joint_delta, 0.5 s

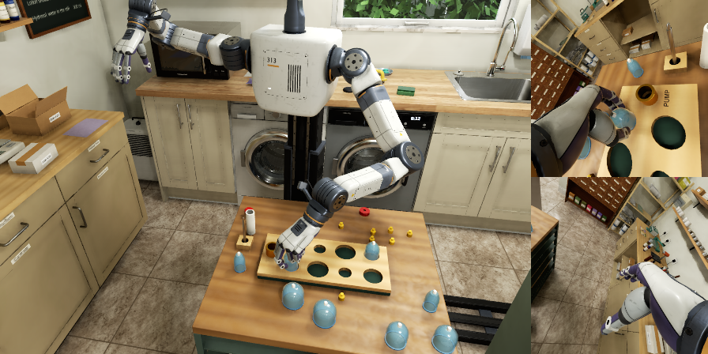R joints 73 101 -36 124 -83 85 -153, 378 -420 433, 0 0 -100, 100 0 0, 96, tips 15 -12 123, 21 106 124, 4 106 125, -13 107 122, -28 104 102. L joints 33 39 -38 91 54 -60 -8, 593 211 50, 0 0 -100, -80 60 0, 33, tips 15 -22 124, 24 -71 125, 6 -70 125, -11 -42 56, -22 -41 51. Torso joints 839. Base. Camera 1286 469 818, -75 -36 -55, -42 91 -2

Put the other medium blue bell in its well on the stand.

R500499500500500500500500t500500500 L496498499494499508496487t500500500i500500500m500500500r500500500l501501501 B500500500
